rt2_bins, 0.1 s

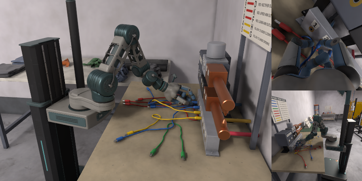R 593 253 40, 81 27 -52, 32 -95 0, 26, tips 0 -26 157, 28 0 159, 0 19 156, 23 0 98. Base. Camera 757 -962 601, -34 86 -38, 93 36 -2

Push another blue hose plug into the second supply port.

0 128 128 128 128 128 128 213 128 129 128 128 128 128 128 128 128 128 128 128 128 128 128
